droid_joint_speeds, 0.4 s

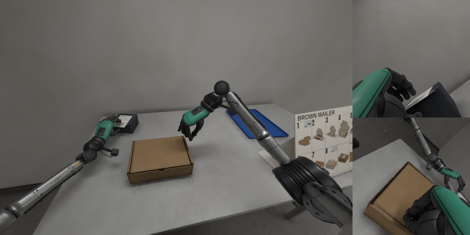R joints 57 34 -29 92 86 -101 -54, 500 -149 950, 0 0 -100, -8 100 0, 0, tips 14 46 122, 22 50 126, 3 49 124, -12 51 122, -28 88 110. L joints 45 40 -51 77 -88 -18 142, 717 202 878, 82 -22 -53, -51 14 -85, 31, tips 15 -24 125, 21 -70 125, 4 -70 125, -13 -70 122, -28 -73 109. Torso joints 225. Base. Head -10 26. Camera 156 -16 1294, 81 -16 -56, -17 -98 3

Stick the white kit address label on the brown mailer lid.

[0.00, 0.00, 0.00, 0.00, 0.00, 0.00, 0.00, 1.00, 0.000, 0.000, 0.000, 0.000, 0.000, 0.000, 0.000, 0.000, 0.000, 0.000, 0.000, 0.000, 0.000, 0.000, 0.000, 0.00, 0.00, 0.00, 0.00, 0.00, 0.00, 0.00, 0.80, 0.000, -0.018, 0.000, 0.000, 0.014, 0.000, 0.000, 0.017, 0.000, 0.000, 0.016, 0.000, 0.000, 0.016, 0.000, 0.000, 0.000, 0.000, 0.000, 0.00, 0.00]
